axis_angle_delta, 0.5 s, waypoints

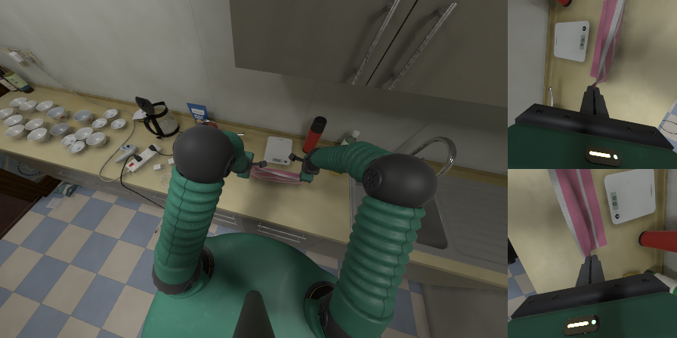R 554 -111 182, 28 0 -96, 96 0 28, 2. L 529 149 203, 52 0 -86, -86 1 -52, 2. Base. Camera 99 18 913, 50 13 -86, 25 -97 0

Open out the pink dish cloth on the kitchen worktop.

right position: -10.5 -0.1 -10.8; rotation: 0.00 1.00 0.03 13.6; gripper: 0.1
left position: -12.1 -0.1 -12.6; rotation: -0.07 -0.99 0.08 2.2; gripper: 0.0
base: 0.0 0.0 0.0
